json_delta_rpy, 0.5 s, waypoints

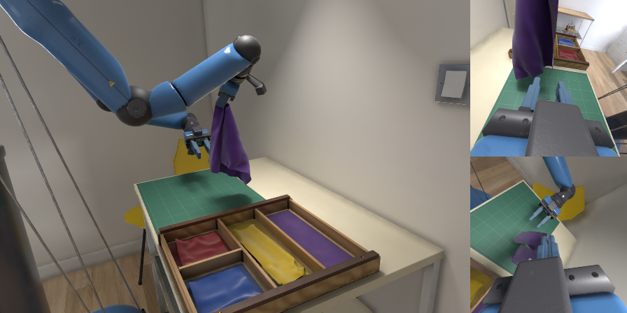R 566 -69 1144, -8 74 -67, 54 59 60, 2. L 531 48 949, -4 -93 -36, -100 4 0, 34. Base. Camera 195 -1021 1286, 37 88 -31, 91 -41 -7

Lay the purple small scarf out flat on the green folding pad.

{"right": {"position": {"x": 0.0, "y": 0.0, "z": 0.1}, "grip": 0.05}, "left": {"position": {"x": -6.4, "y": -82.4, "z": -14.7}, "rotation": {"roll": -1.0, "pitch": -0.2, "yaw": -3.6}}}
